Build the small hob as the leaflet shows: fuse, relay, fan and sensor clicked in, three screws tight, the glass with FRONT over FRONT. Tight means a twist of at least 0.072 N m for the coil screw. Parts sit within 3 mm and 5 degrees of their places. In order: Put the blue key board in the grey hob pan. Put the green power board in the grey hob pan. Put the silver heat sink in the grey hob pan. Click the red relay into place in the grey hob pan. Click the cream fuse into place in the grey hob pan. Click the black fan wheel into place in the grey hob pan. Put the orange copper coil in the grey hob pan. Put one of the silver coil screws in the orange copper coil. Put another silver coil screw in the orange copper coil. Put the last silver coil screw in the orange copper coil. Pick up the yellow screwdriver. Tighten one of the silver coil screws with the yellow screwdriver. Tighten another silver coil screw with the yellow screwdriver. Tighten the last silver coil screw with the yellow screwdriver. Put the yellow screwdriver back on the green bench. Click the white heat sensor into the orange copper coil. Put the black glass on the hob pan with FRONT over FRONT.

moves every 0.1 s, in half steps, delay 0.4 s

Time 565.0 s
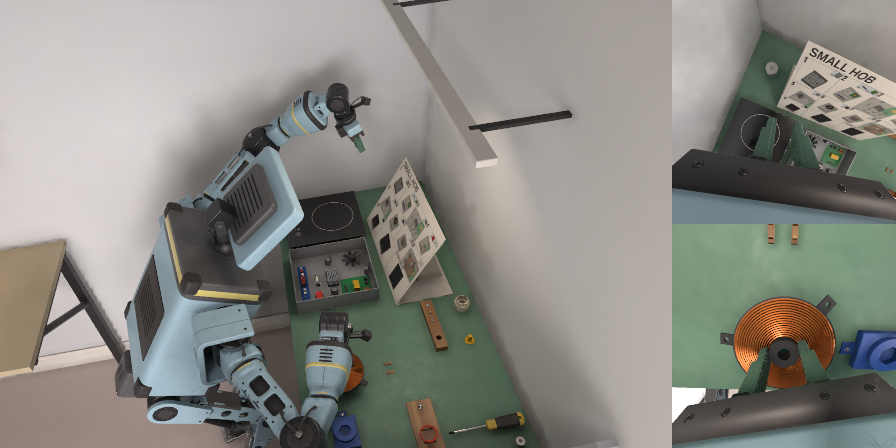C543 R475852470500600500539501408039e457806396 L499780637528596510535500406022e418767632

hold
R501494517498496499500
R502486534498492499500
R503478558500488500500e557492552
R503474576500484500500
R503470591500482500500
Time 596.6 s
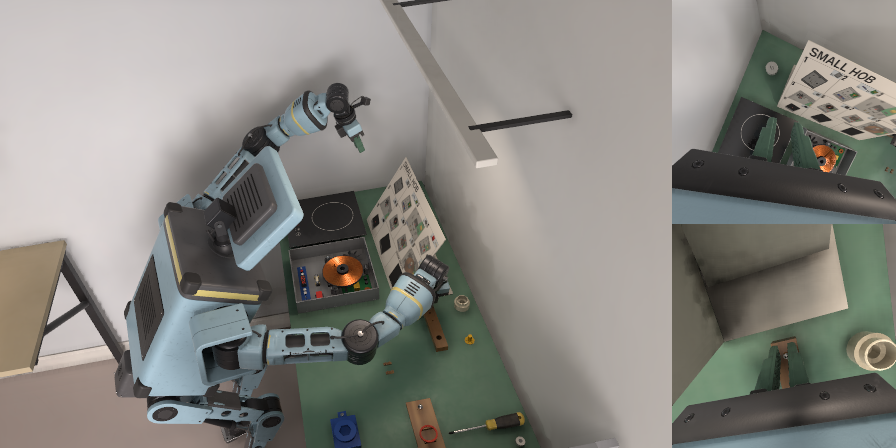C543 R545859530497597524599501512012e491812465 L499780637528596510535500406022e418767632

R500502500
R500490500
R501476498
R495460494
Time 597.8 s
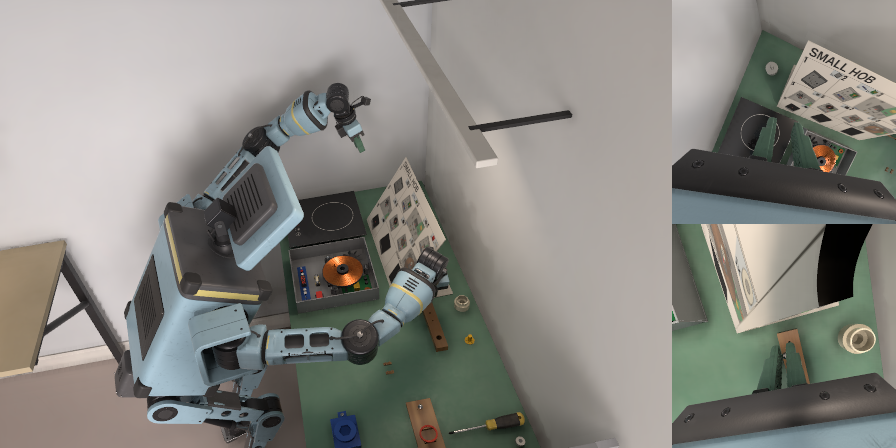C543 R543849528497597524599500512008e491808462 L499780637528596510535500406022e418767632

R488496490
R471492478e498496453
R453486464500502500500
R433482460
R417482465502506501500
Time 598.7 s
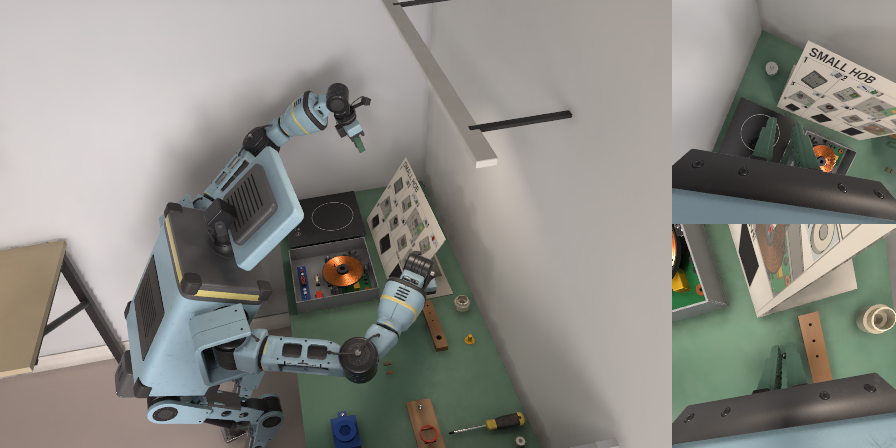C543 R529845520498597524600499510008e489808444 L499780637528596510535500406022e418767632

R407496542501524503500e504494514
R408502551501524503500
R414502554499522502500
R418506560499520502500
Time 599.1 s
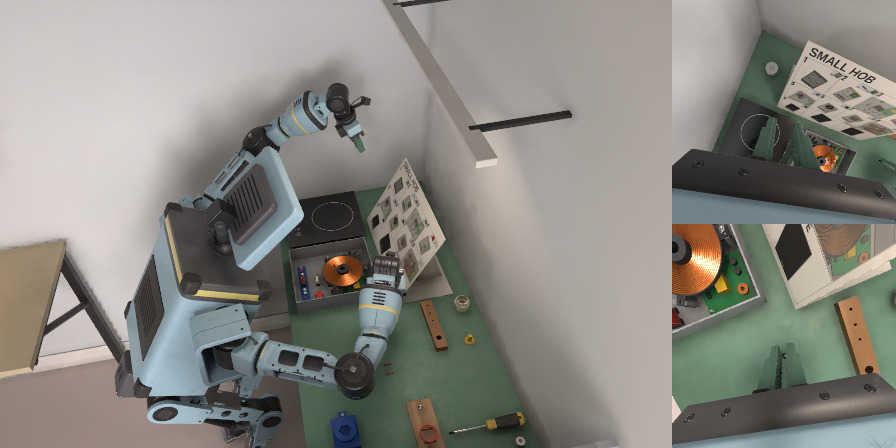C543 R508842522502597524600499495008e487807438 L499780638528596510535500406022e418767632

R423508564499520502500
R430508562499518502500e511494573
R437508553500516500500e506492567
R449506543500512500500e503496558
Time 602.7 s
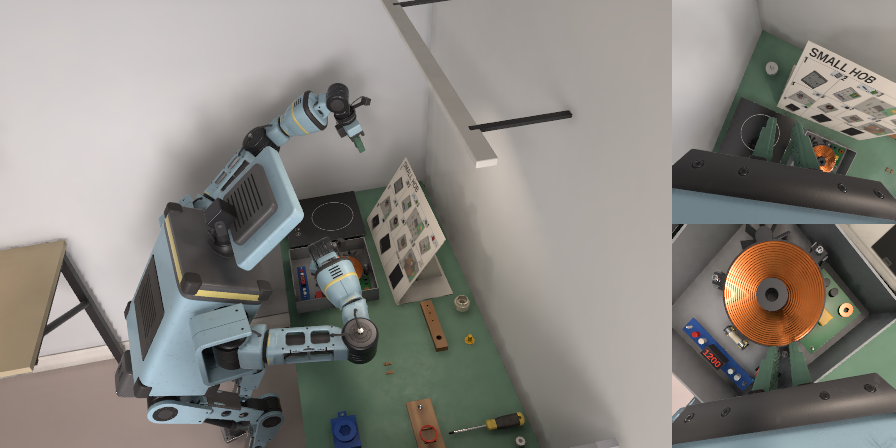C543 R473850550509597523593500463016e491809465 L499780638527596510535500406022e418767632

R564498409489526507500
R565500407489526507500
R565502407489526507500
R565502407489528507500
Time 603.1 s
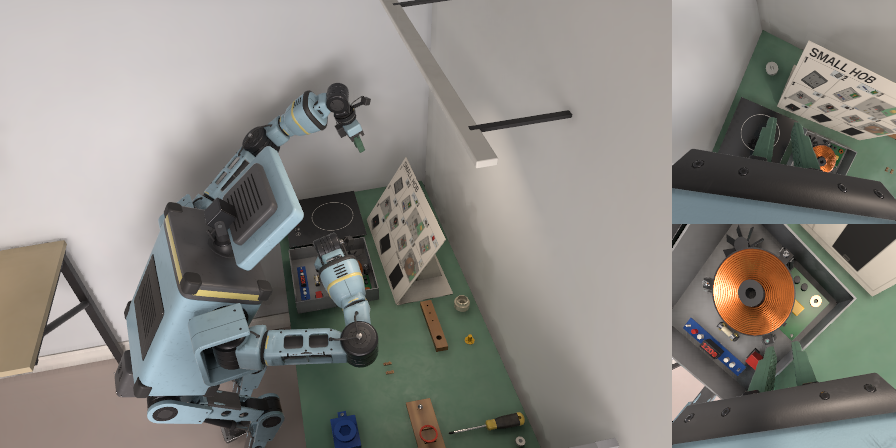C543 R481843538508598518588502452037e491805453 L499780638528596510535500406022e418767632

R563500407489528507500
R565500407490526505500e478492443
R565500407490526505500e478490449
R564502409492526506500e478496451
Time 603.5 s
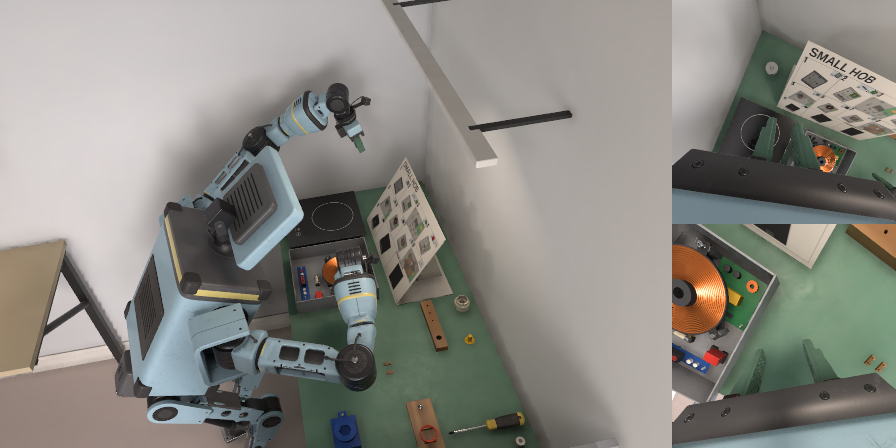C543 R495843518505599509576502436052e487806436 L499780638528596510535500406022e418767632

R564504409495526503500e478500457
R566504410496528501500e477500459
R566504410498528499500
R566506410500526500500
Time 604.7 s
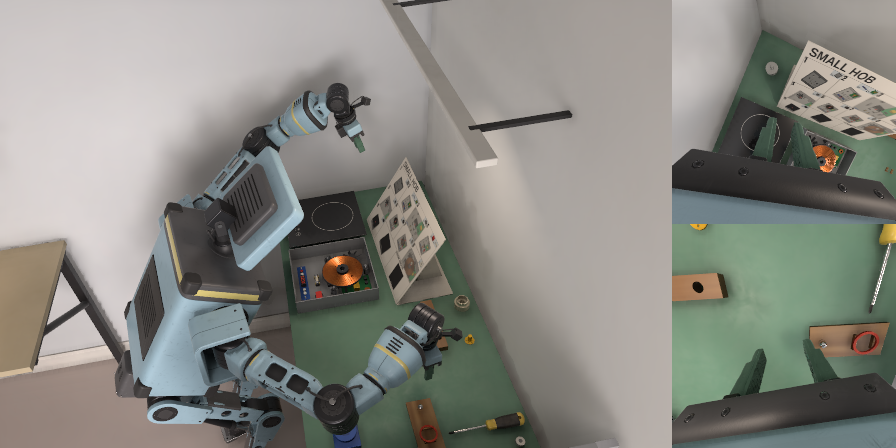C543 R537846458499600500525501403052e476805414 L499780638528596510535500406022e418767632

R520502475498508499500
R511500487499504497500
hold
R501500498
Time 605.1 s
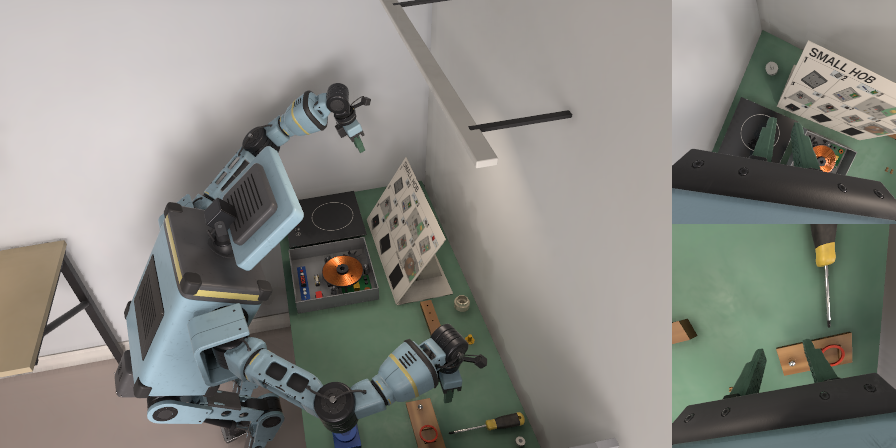C543 R547846443499600501511501401052e477804416 L499780638528596510535500406022e418767632

hold
hold
hold
hold
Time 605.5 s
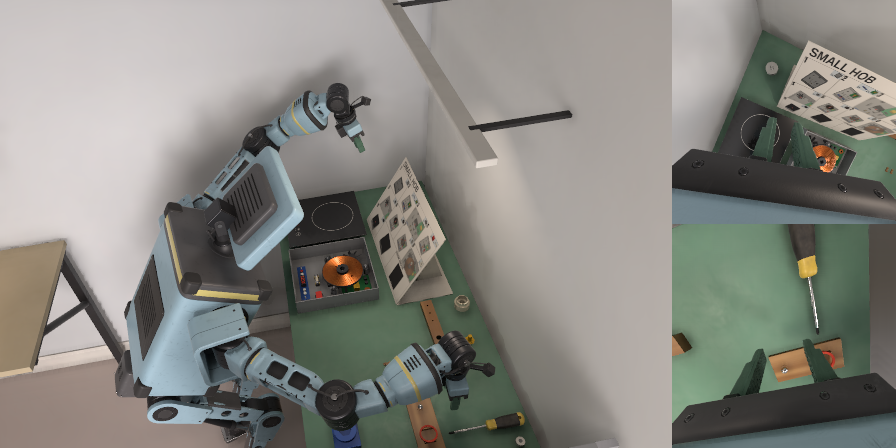C543 R549846440500600500508500400052e477804416 L499780637528596510535500406022e418767632

R501500503
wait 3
B503498500
B510492500
B520484500
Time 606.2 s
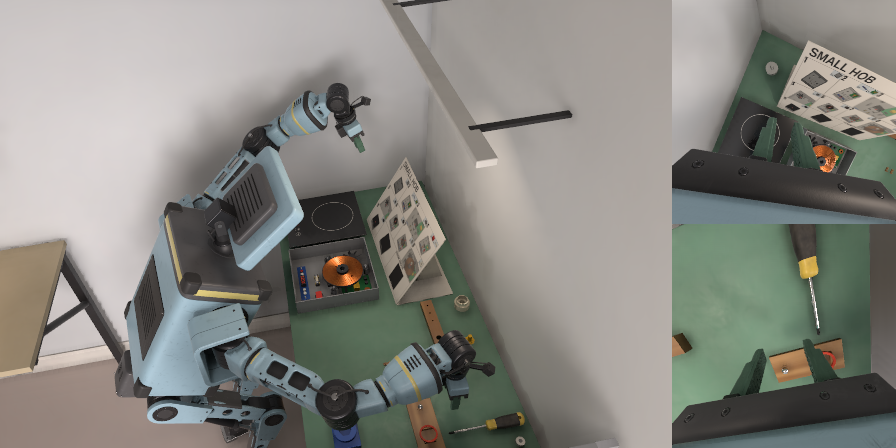C543 R549847441500600500508500400052e477804417 L499780638528596510535500406022e418767632

B530476500
B536472500
B537470500
B535472500
B530476500
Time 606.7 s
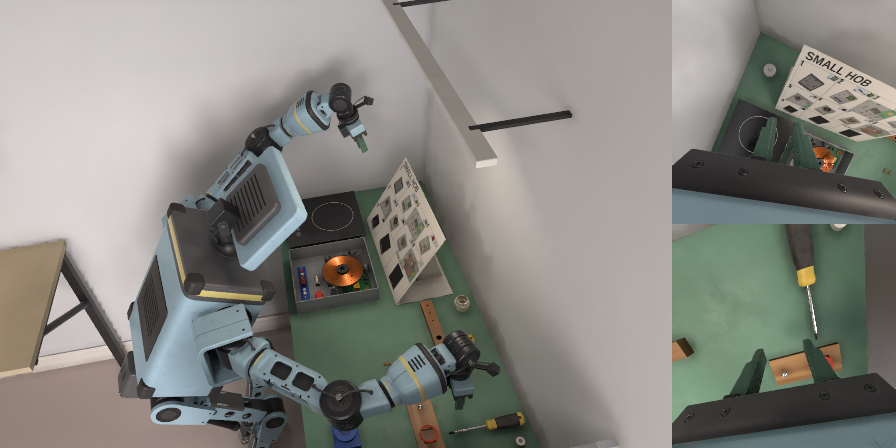C543 R556846439501600500508500400052e487804414 L505780635528596510535499406022e427767629

B522483500
B511491500
hold
hold
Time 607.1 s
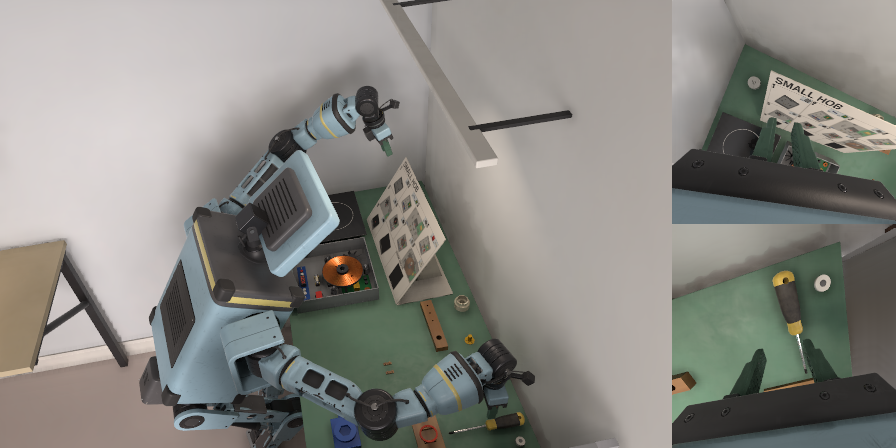C543 R576847432500600500508500400052e505804408 L526780629527596510535500406022e446767623

hold
hold
hold
hold
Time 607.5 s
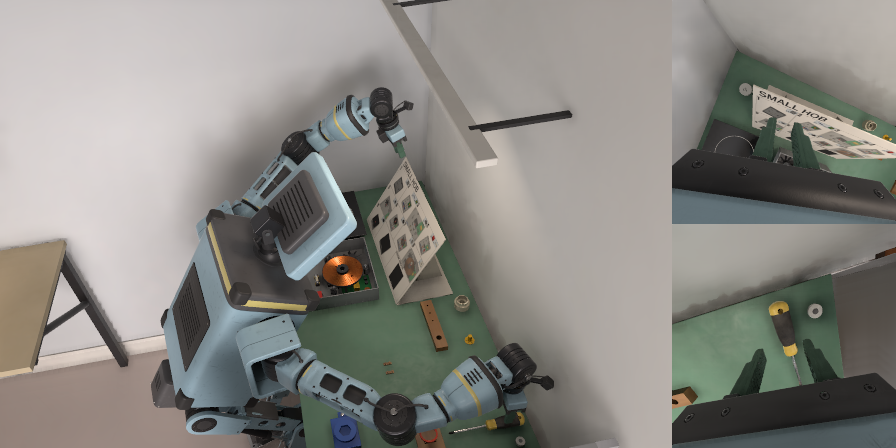C543 R581847430500600500508500400052e509804406 L531780627527596510535500406022e449767622

hold
R513512500
R525524500
R533532502
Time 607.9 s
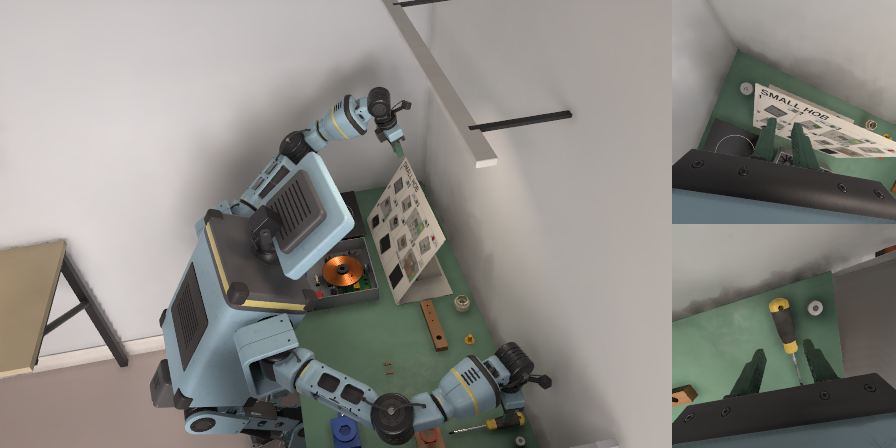C543 R580847430500600500508500400052e509804406 L530780627527596510535500406022e449767622

R535532503
R527526500
R517516499
R508506501
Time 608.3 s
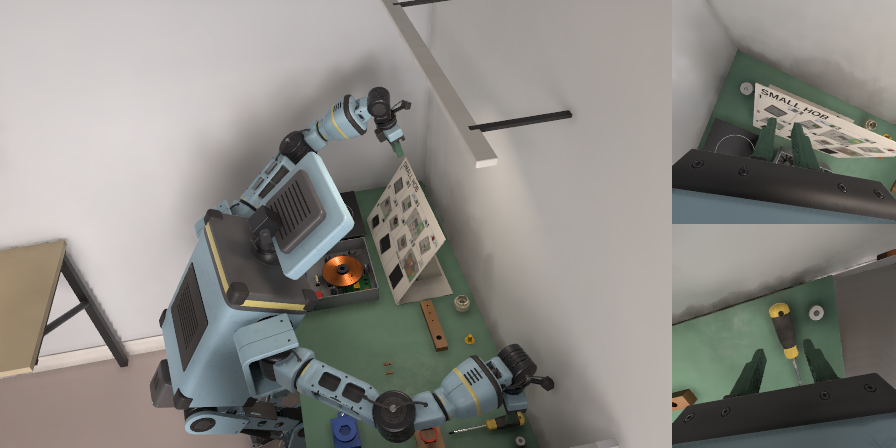C543 R584850430500600500508500400052e512805411 L530780627527596510535500406022e449767622

hold
hold
R501500498
hold
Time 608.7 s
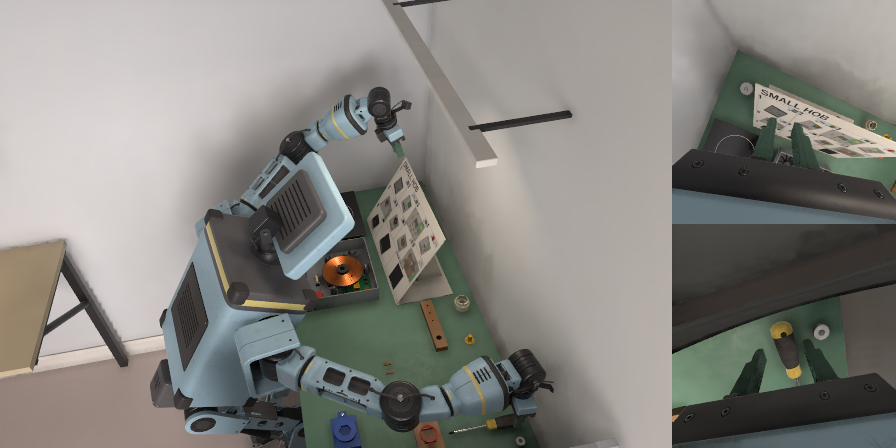C543 R589855430500600500508500400052e514807416 L530780627527596510535500406022e449767622

hold
hold
R500504500506498502497
R502510501512498502500
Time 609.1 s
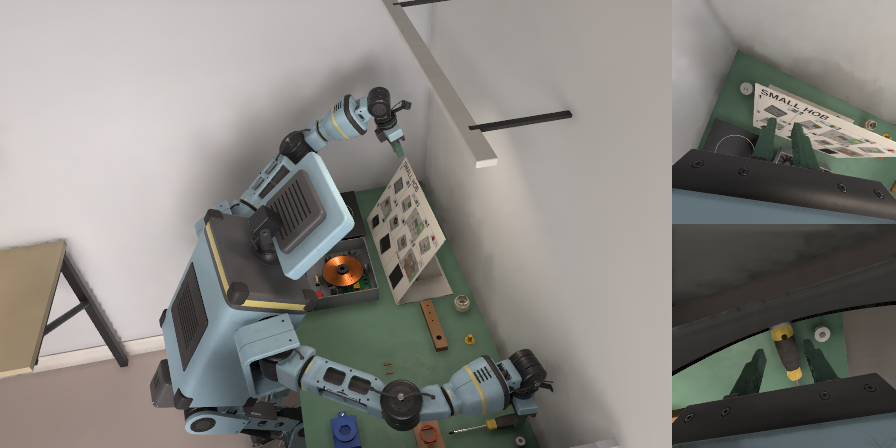C543 R589855430500600500508500400052e514807416 L530780627528596510535500406022e449767622

R504516499518496502497
R504520499522496503500
R503524499518496502497
R502524501510498501500
R500520500
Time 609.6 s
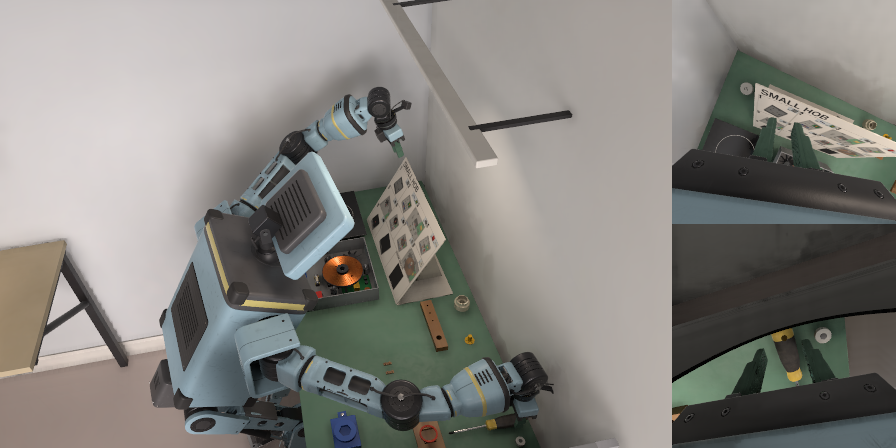C543 R590856430499600506509506401046e514808416 L530780627528596510535500406022e449767622

R499514502500500500497
R500508500
R500504500500500500497
hold
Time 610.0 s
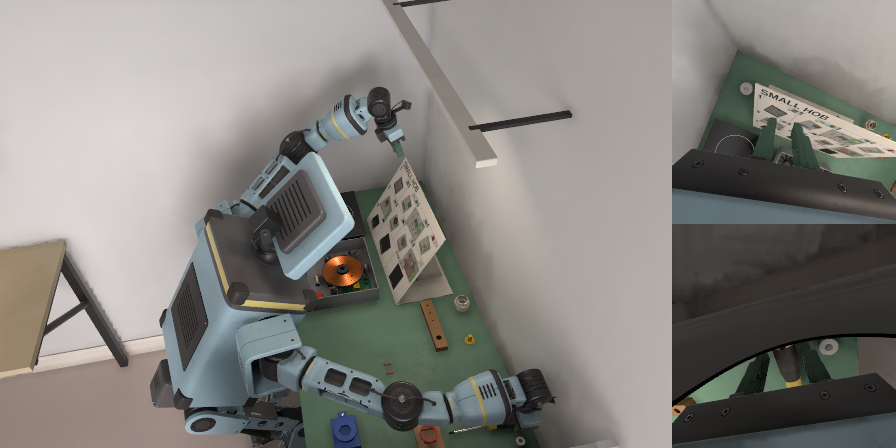C543 R590861430498598517511517402043e515810417 L530780627528596510535500406022e449767622

R500500500500500500497
hold
R500500500500500500497
hold
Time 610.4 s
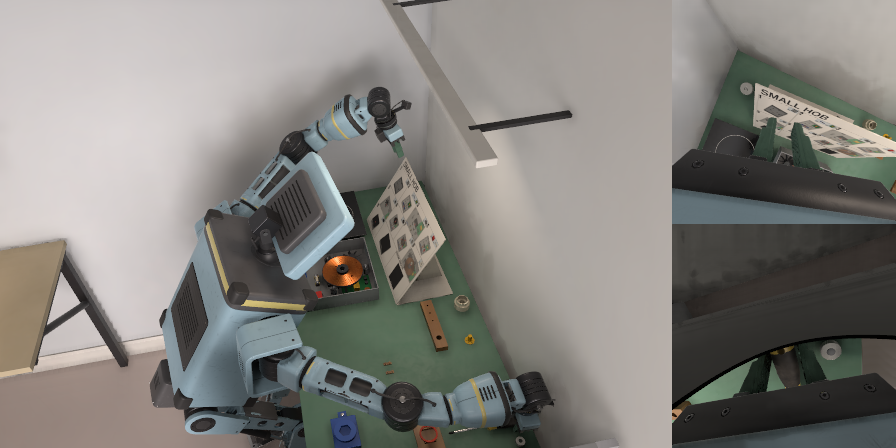C543 R590863430498598517511517402037e515811417 L530780627528596510535500406022e449767622

R500500500500500500497
hold
R500498500
R497484501499500496500
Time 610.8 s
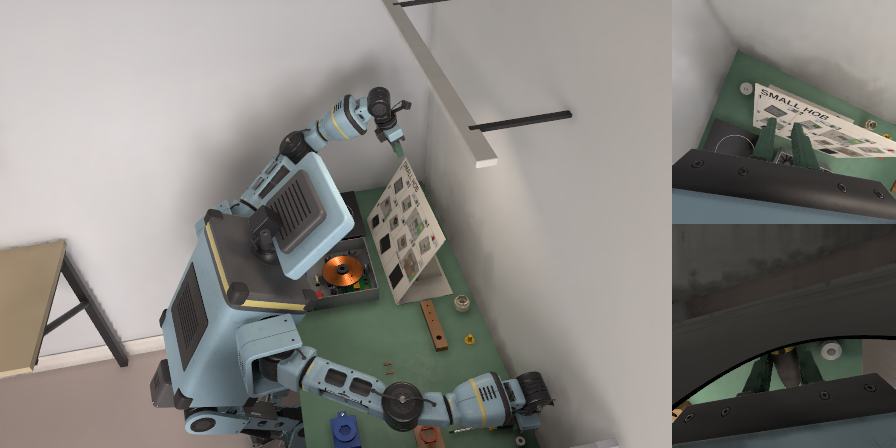C543 R590863430498598517511517402032e515811417 L530780627528596510535500406022e449767622

R495466503499500489500
R490446505497500482500
R484432512497500476500e464480436
R476434522498500472500e453478431
R471444531500502468500
R467450538499502464500
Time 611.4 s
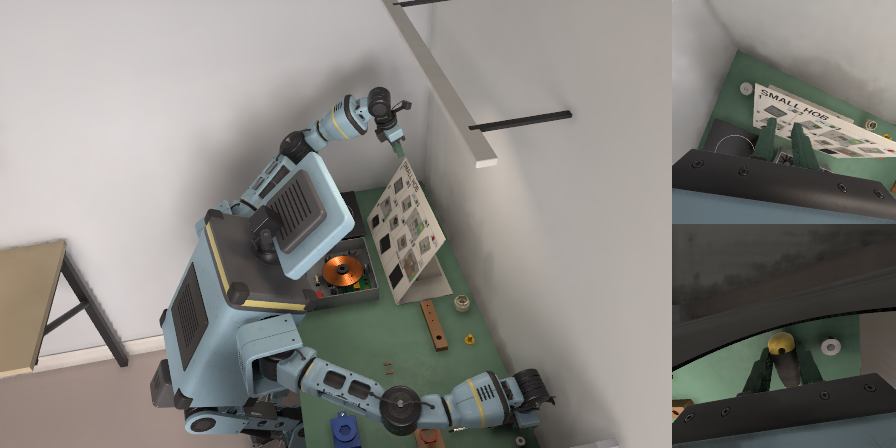C543 R589858431503599516512516402031e511809410 L530780627527596510535500406022e449767622

R463442545499500458500
R460442548499500458500
R462446547498500460500
R468454540498500466500
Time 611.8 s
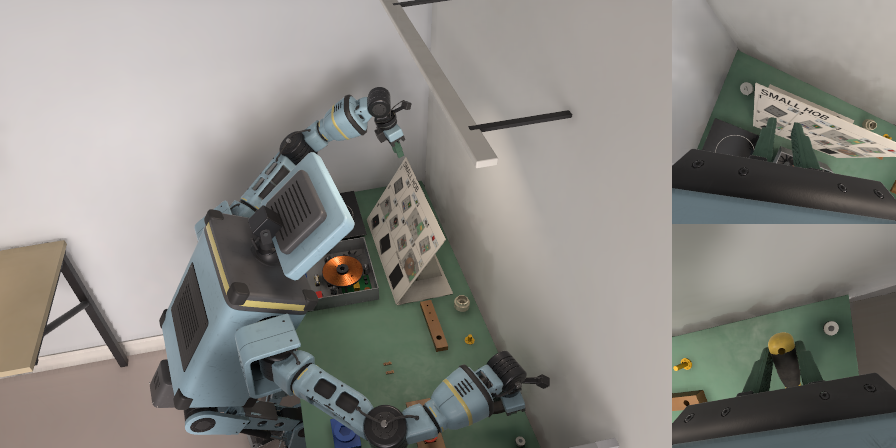C543 R584844436526596514514510402031e500806396 L530780627527596510535500406022e449767622

R473464531500500475500
R480472523500498481500
R488480513500498487500
R493488508501500492500
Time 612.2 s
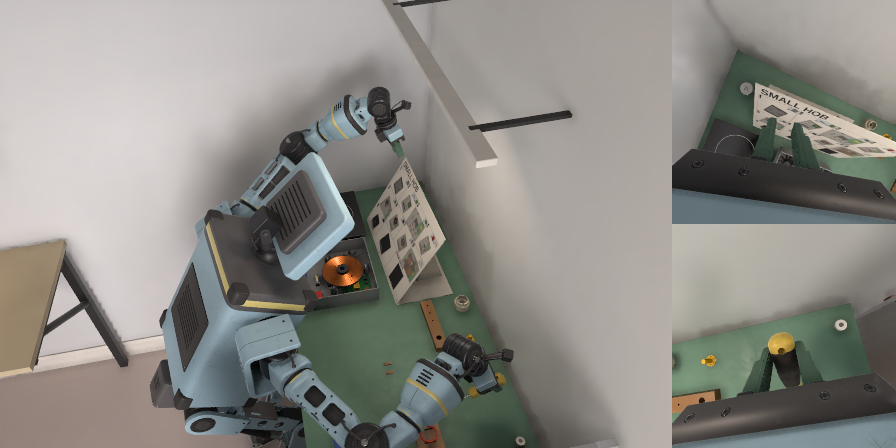C543 R576832445555583511515503401031e492805388 L530780627528596510535500406022e449767622

hold
hold
hold
hold
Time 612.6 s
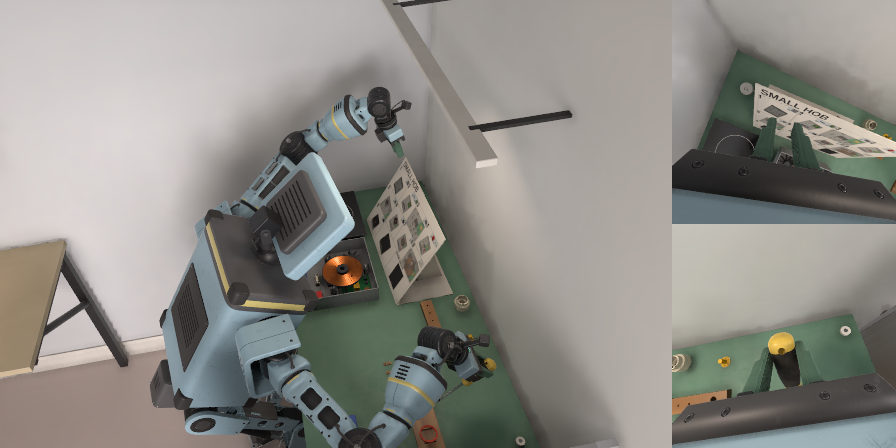C543 R573827450565575511516500401031e490805386 L530780627528596510535500406022e449767622

hold
hold
hold
R498500499
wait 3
B499502501
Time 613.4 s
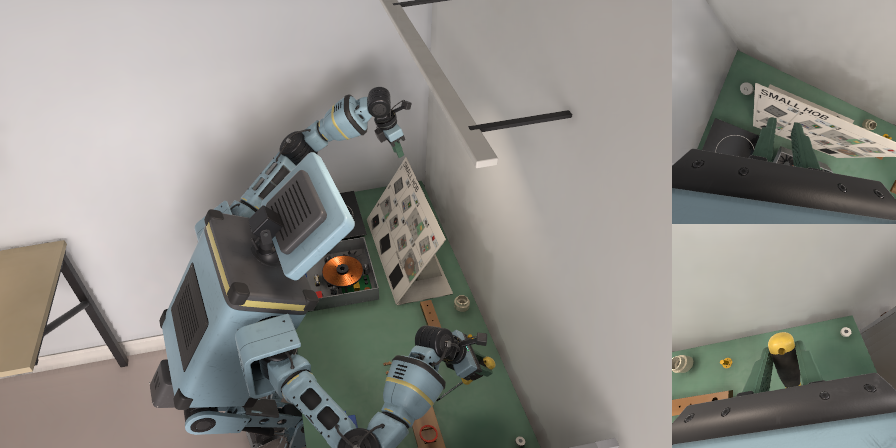C543 R572827450566574511516500401031e490805386 L530780627528596510535500406022e449767622

B497507506
B495515512
B493523518
B491527522
B490528523
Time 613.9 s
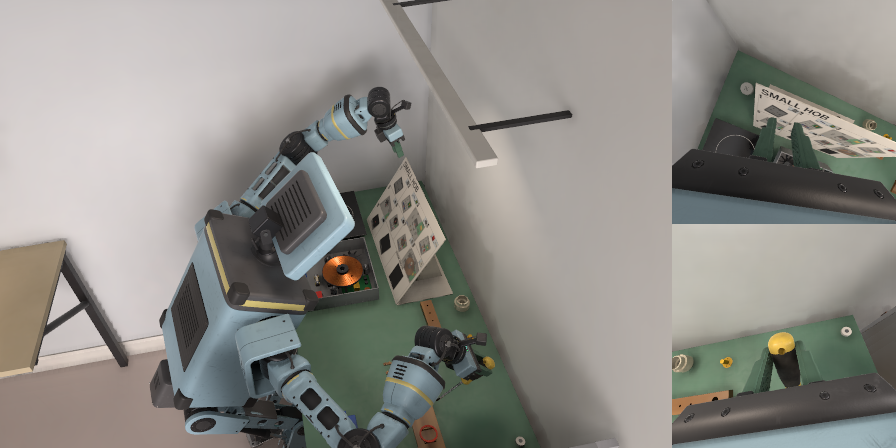C543 R572827452566574511516500401031e490805388 L529780628527596510535500406022e448767623

B491525521
B494518515
B497510508
hold
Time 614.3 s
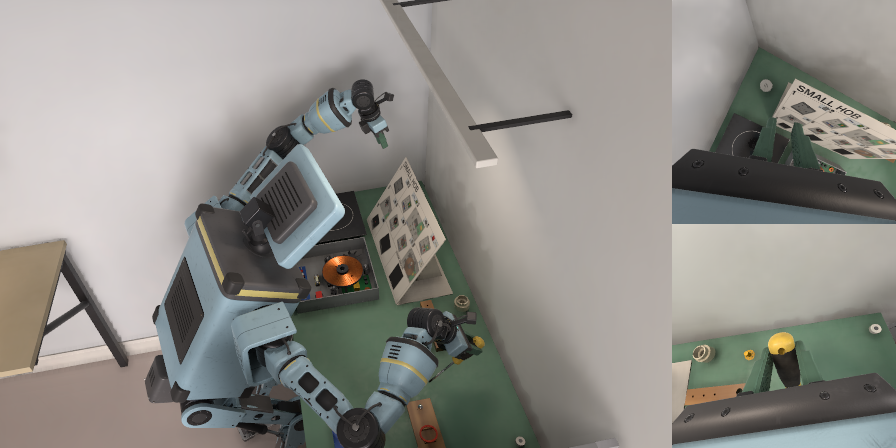C543 R567827472565574515522500403031e490805402 L513780646527596512541500409022e433767635

hold
hold
hold
hold
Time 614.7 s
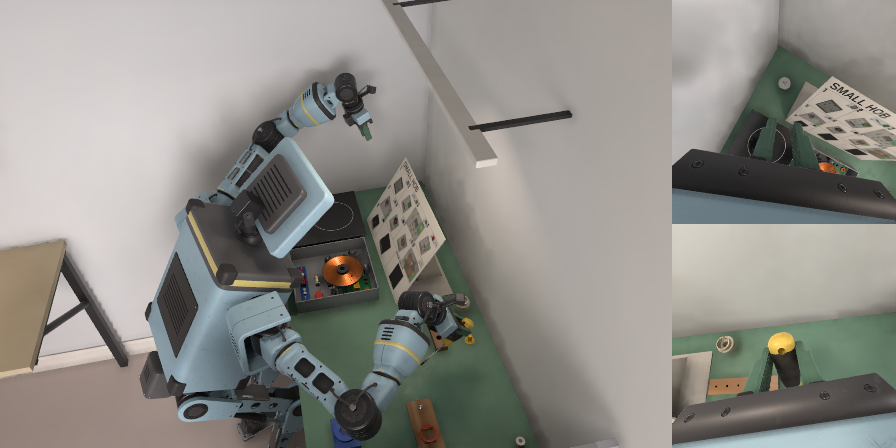C543 R565827481565574517525500403031e489805410 L505780654527596512544499410022e425767640

hold
hold
R497496497501500492500
R492492492505500483500
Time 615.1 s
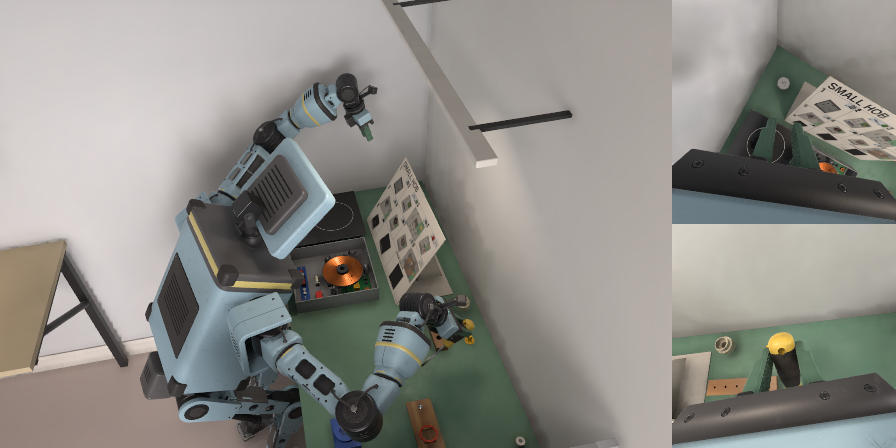C543 R565827481565574517525500403031e489805409 L506780653526596512544500410022e426767640

R489486485508500471500
R485482478511500459500
R482482477513498454500
R481482479514498452500
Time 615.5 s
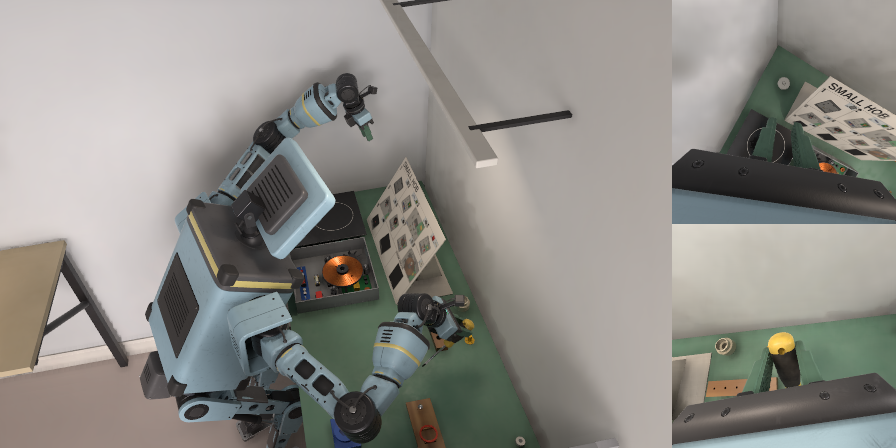C543 R564826480569570518525500403031e487805407 L506780653526596512544500410022e426767640

R481484479513498454500
R483486480512498457500
R484492480511500459500
R484500482512500462500
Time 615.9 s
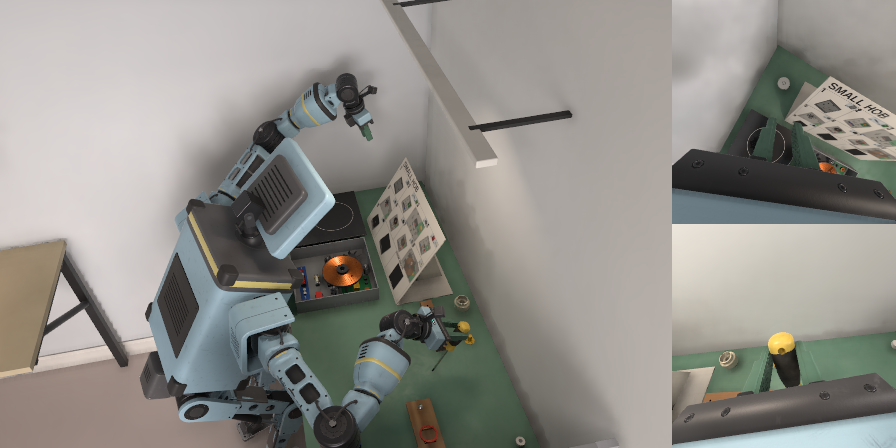C543 R561822475588541523525500403031e473804398 L506780653526596512544500410022e426767640

R486502483510500465500
R488504486509500469500
R492506488507500475500
R495506491504500485500
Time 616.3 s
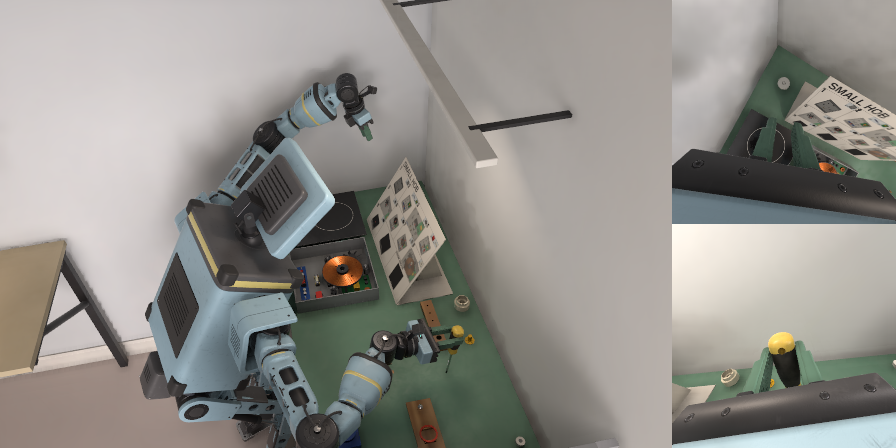C543 R557820471596510525525500403031e464803393 L506780653526596512544500410022e426767640

R499508493501500494500
R502514494
R503520497
R505524498499502502500
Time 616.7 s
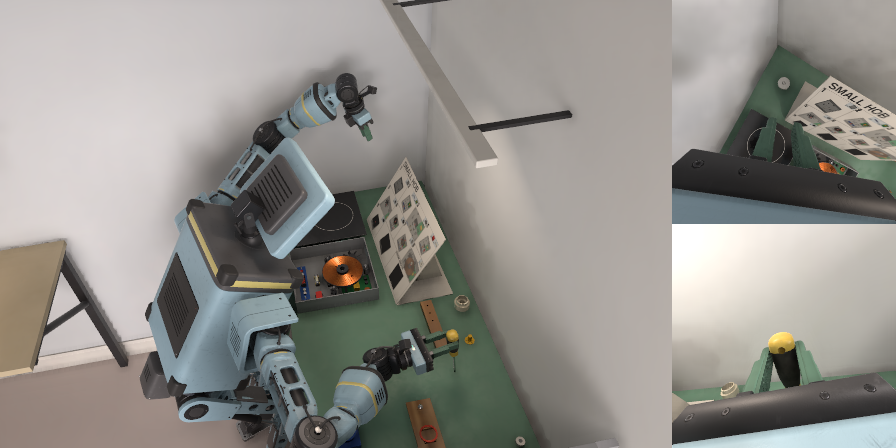C543 R555820469596489526526500403032e463803393 L506780653526596512544500410022e426767640

R507526499499502508500
R507524499495502517500e495508496
R508524497490500528500e485500496
R506522496488500538500e483486495
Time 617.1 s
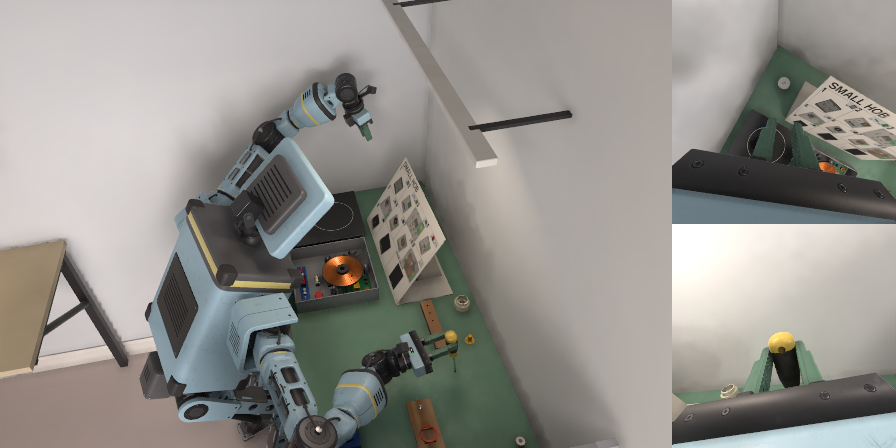C543 R554821468595486526526500404031e463804393 L505780653527596512544500410022e426767640

R503520497487502545500
R503518497486502544500
R503516497486500542500
R503514497486500542500
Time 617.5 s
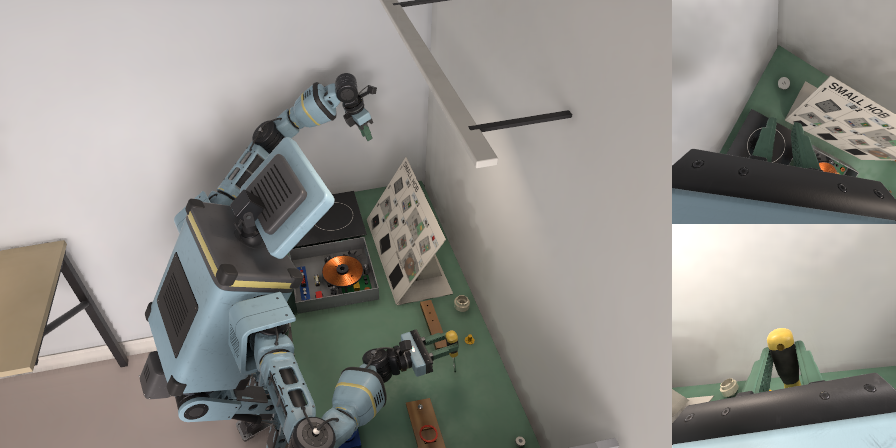C543 R555822468597501526526501403032e461803392 L506780653527596512544500410022e426767640

R503514497486500544500
R503514497485500546500
R503514499484500548500
R501514498482500551500
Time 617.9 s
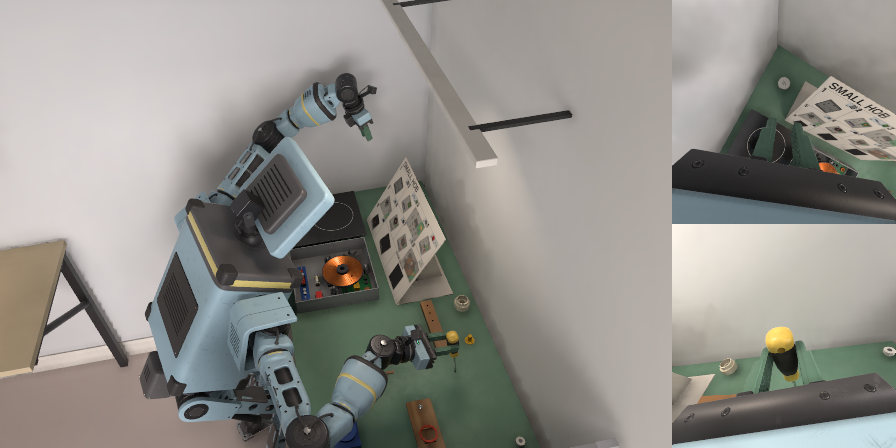C543 R555823468591532525526501403032e461800392 L506780653526596512544500410022e426767640

R501514498482500551500
R501514498482500551500
R498514499482500553500
R498514499482498553500
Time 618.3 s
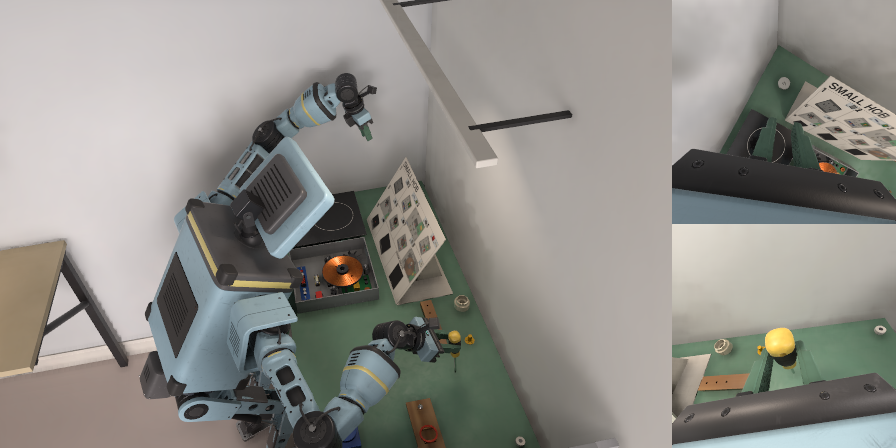C543 R555824468575562521526501403032e469801396 L506780653527596512544500410022e426767640

R498514499482498553500
R500514500482498553507
R506514502481498550500
R515512504483498545500
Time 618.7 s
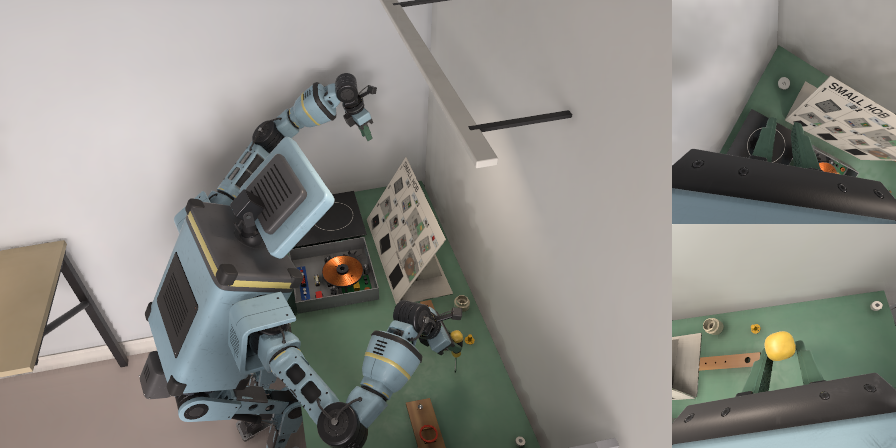C543 R555825468548587514525502403033e484804405 L506780653527596512544500410022e426767640

R523512508486498538500e553492568
R527510509490498528500e539480556
R519510506493498521500e528482542
R511510505496498514500e517488527
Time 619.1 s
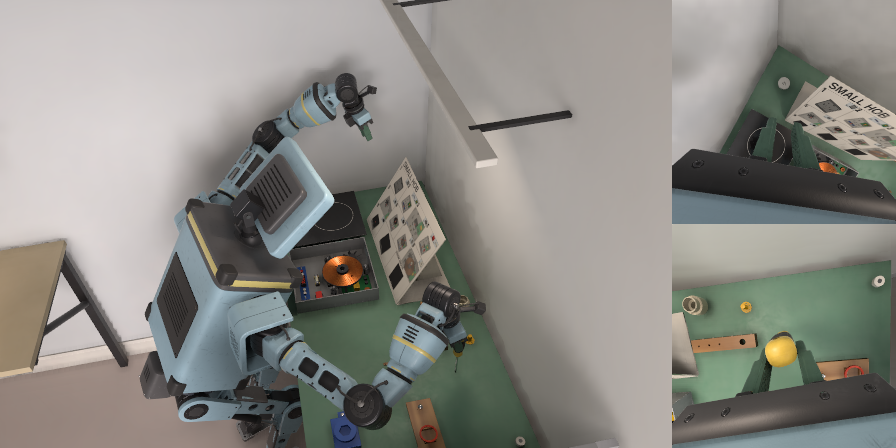C543 R556825468516599505525501403033e498805419 L506780653527596513544500410022e426767640

R504510502
hold
hold
R497492501
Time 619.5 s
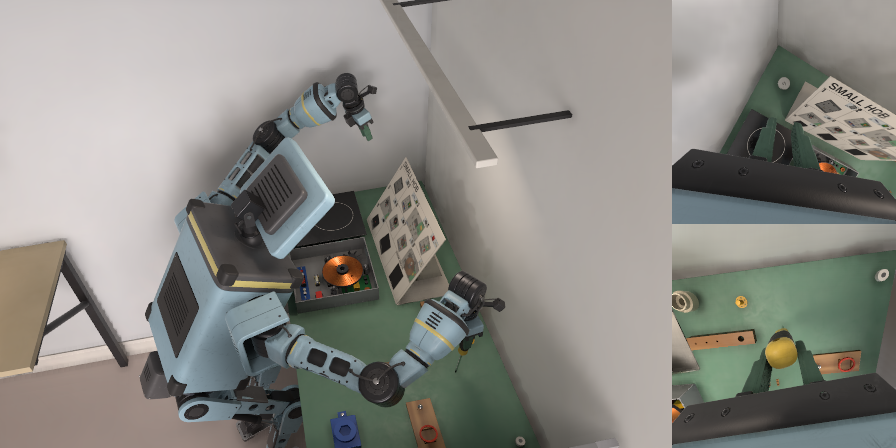C543 R561825470501600501525500403032e504802428 L506780653527596512544500410022e426767640

R494478499498498506500e502478505
R478478495496498509500e493464495 Le500498500
R460490487496500515500e486460483 Le500502500
R440504477493500525500e478458475
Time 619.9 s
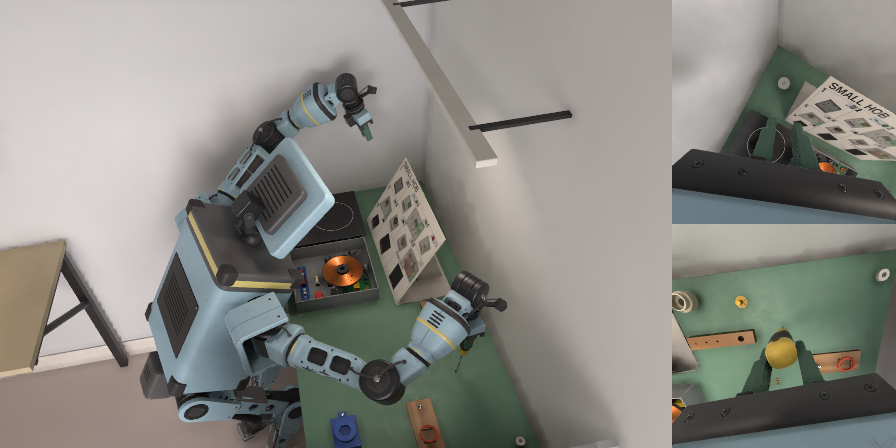C543 R561824469500600500525500403032e504801429 L506780653526596512544500410022e426767640

R426512470491500531500e473454471
R418514467491500535500e470458470
R418514467491500535500e472460475
R429514472492500529500e477468482
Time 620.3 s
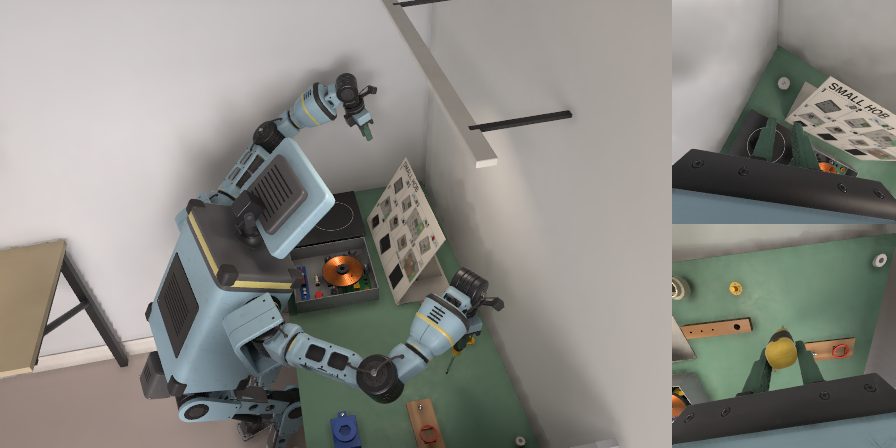C543 R553822467488599497526500403033e501793426 L506780653526596512544500410022e426767640

R446514479494500524500e482480486
R472520490496500514500
R496530498498500506500
R522540505
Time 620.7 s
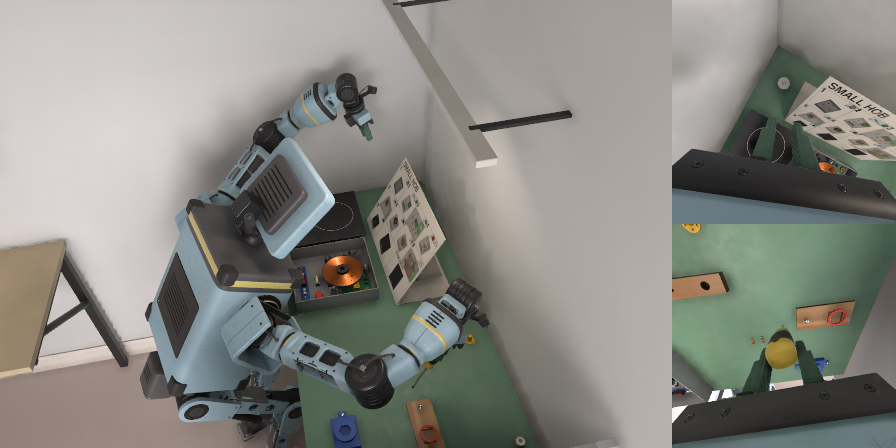C543 R536826460465593491526500403033e495785420 L506780653526596512544500410022e426767640

R543544512
R552552516
R552560516
R546568513
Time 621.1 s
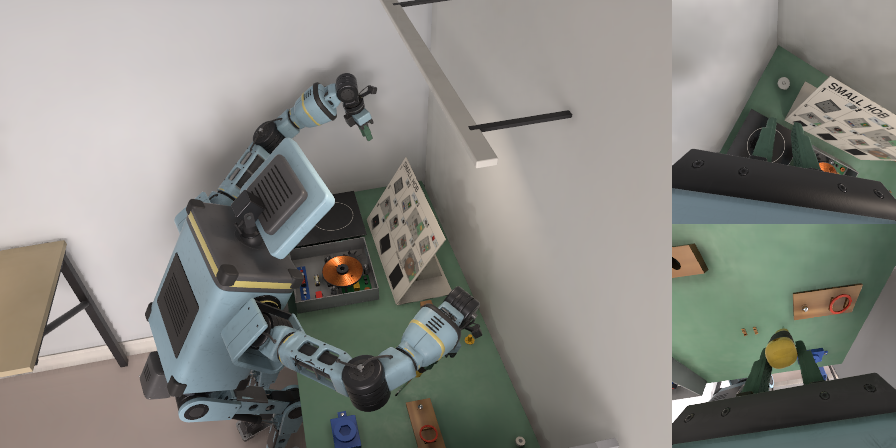C543 R534832460459591489526500403032e496785420 L506780653526596512544500410022e426767640

R541570511501500498507
R531566509
R522560505
R514548504
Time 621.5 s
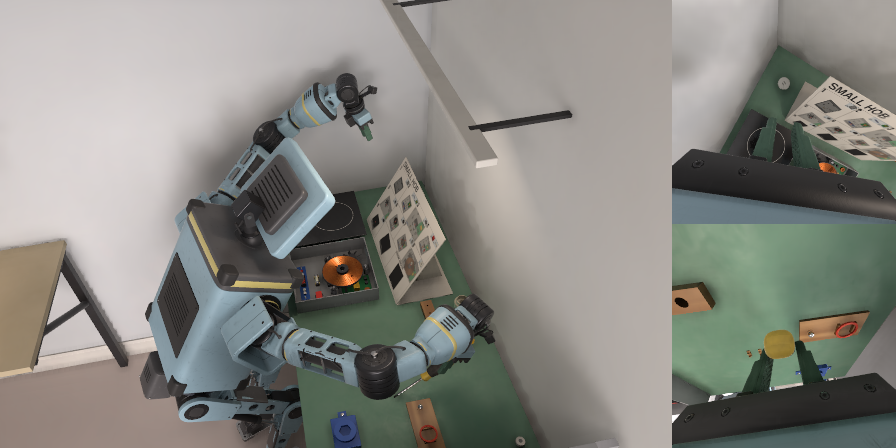C543 R545845463459590489526500403032e503788429 L506780653526596513544500410022e426767640

R510538502
R506528502
R504522502500498500514
R502516501500498500512
